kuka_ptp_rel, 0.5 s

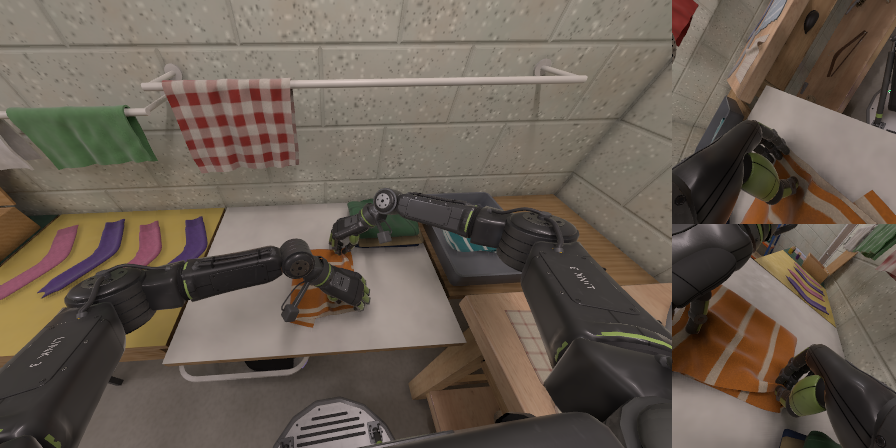R joints 73 34 -91 73 113 -48 -56, 537 -94 25, 1 5 -100, 17 98 6, 0, tips 17 44 122, 21 57 125, 4 54 124, -13 52 121, -28 54 110. L joints 65 21 -90 98 82 -48 -46, 370 -80 16, 18 -11 -98, 41 91 -2, 33, tips 15 -22 124, 21 -71 126, 4 -70 126, -13 -71 122, -28 -72 109. Torso joints 435. Base. Head -8 45. Camera 104 -12 587, 70 -10 -71, -14 -99 0

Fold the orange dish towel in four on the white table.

R: PTP_REL {A1 0.01, A2 0.01, A3 -0.02, A4 0.05, A5 -0.02, A6 0.02, A7 0.04}
L: PTP_REL {A1 -0.32, A2 1.36, A3 -0.18, A4 2.36, A5 -4.59, A6 0.97, A7 6.76}
L: GRIP(46.4)
L: SET_thumb({thumb_x 0.5, thumb_y 4.1, thumb_z -0.2})
L: SET_index({index_x -0.2, index_y -3.7, index_z -0.9})
L: SET_middle({middle_x 0.0, middle_y -3.1, middle_z 0.0})
L: SET_ring({ring_x 0.0, ring_y -3.2, ring_z 0.0})
L: SET_little({little_x -0.1, little_y -3.1, little_z 0.0})
